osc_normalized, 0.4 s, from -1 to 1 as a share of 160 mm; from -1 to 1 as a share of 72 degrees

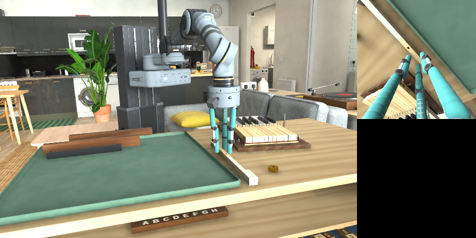R 657 -227 26, 0 0 -100, -52 -85 0, 31. Base. Camera 1149 -894 303, -71 68 -21, 70 72 -4

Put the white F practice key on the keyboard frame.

[0.002, -0.013, -0.002, 0.000, 0.000, -0.023, 0.51, 0.000, 0.000, 0.000]
